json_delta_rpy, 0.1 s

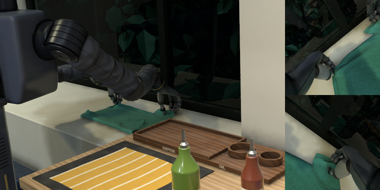R 717 -148 16, 1 0 -100, 97 -24 1, 21, tips 16 31 123, 21 67 125, 4 67 125, -13 66 122, -28 67 109. L 707 121 27, 10 -2 -99, -97 24 -10, 0, tips 12 -47 121, 17 -59 126, 3 -55 125, -12 -50 121, -28 -52 109. Base. Camera -938 -1202 652, 78 56 -27, 56 -82 -7

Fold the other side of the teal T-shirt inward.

{"right": {"position": {"x": -1.0, "y": 0.3, "z": -0.5}, "grip": 0.00, "thumb": {"thumb_x": 0.5, "thumb_y": 2.9, "thumb_z": -0.9}, "index": {"index_x": 0.0, "index_y": -2.2, "index_z": -0.6}, "middle": {"middle_x": 0.0, "middle_y": -1.6, "middle_z": -0.6}, "ring": {"ring_x": 0.0, "ring_y": -1.1, "ring_z": 0.0}, "little": {"little_x": -0.1, "little_y": -2.0, "little_z": 0.0}}}
